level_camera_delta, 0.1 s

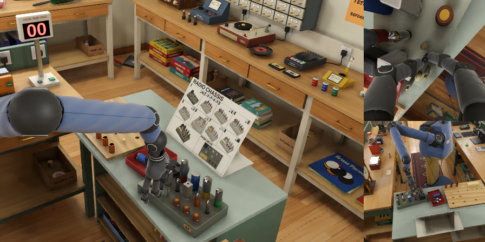R -18 1046 1184, 7 97 22, -46 23 -86, 34, tips 0 -13 174, 15 15 176, -15 72 178. Base. Camera 1127, 3 53 85, 100 -6 0

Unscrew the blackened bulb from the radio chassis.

R499500495501454501485t500511495i500491497m500500500 B500500500
